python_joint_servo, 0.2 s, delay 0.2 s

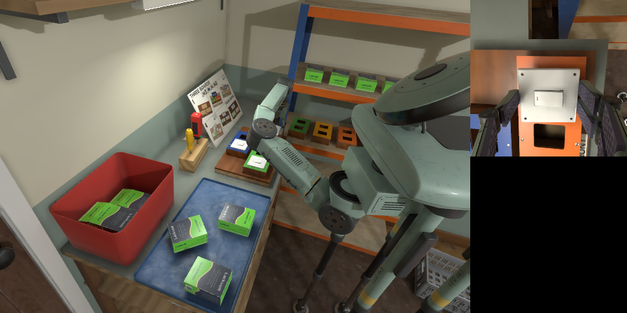R joints 40 106 86 75 82 91 -6, 359 -619 107, 5 -15 -99, -94 32 -10, 74. Torso joints 619. Base. Camera 588 548 788, -3 -80 -60, -100 -1 6
arm.servo_j([0.690, 1.853, 1.500, 1.302, 1.427, 1.594, -0.102])
arm.gripper.move(0.074)
torso.move(0.619)
base.move(0.000, 0.000, 0.000)

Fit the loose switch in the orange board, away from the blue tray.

arm.servo_j([0.761, 1.840, 1.520, 1.161, 1.379, 1.679, -0.032])
arm.gripper.move(0.065)
